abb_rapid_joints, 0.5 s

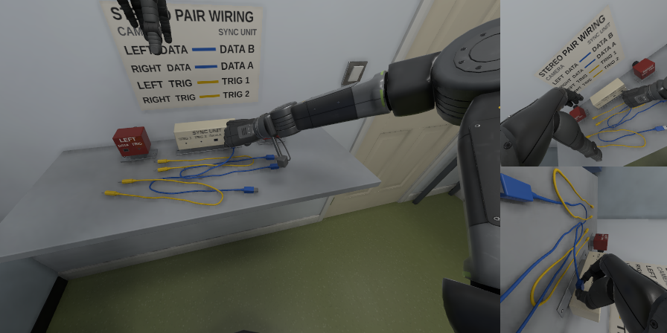R joints 133 27 -146 92 38 11 22, 634 -101 55, 74 7 -67, -7 100 3, 3, tips 15 34 124, 15 61 126, 6 45 63, -11 43 56, -22 42 51. L joints 127 9 -62 66 73 -112 52, 504 30 357, 0 0 -100, -100 0 0, 96, tips 15 12 123, 21 -106 124, 4 -106 125, -13 -107 122, -28 -104 102. Torso joints 230. Base. Camera 129 -23 396, 73 -20 -65, -24 -97 2
T_ROB_R: MoveAbsJ [133.2,27.2,-146.3,92.1,38.1,11.4,22.3], vmax, fine, tool0;
T_ROB_R: g_MoveTo 3.4;
T_ROB_R: Set_thumb [15.5,34.5,124.1];
T_ROB_R: Set_index [15.4,60.6,126.0];
T_ROB_R: Set_middle [6.4,45.1,62.6];
T_ROB_R: Set_ring [-10.5,43.0,55.6];
T_ROB_R: Set_little [-22.1,42.2,50.6];
T_ROB_L: MoveAbsJ [127.1,9.1,-61.9,66.3,72.9,-112.2,52.4], vmax, fine, tool0;
T_ROB_L: g_MoveTo 96.0;
T_ROB_L: Set_thumb [15.0,12.0,123.1];
T_ROB_L: Set_index [21.1,-105.6,124.2];
T_ROB_L: Set_middle [4.0,-106.2,125.3];
T_ROB_L: Set_ring [-12.6,-106.9,121.5];
T_ROB_L: Set_little [-28.1,-104.4,102.2];
Set_torso [230.5];
Set_base [0.0,0.0,0.0];

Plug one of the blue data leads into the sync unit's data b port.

T_ROB_R: MoveAbsJ [132.5,26.6,-146.1,90.8,38.2,11.7,22.4], vmax, fine, tool0;
T_ROB_R: g_MoveTo 0.0;
T_ROB_R: Set_thumb [16.3,44.1,121.1];
T_ROB_R: Set_index [16.5,50.2,122.9];
T_ROB_R: Set_middle [6.3,45.2,62.6];
T_ROB_R: Set_ring [-10.8,43.1,55.2];
T_ROB_R: Set_little [-21.7,42.3,50.7];
Set_base [0.1,-0.1,0.0];
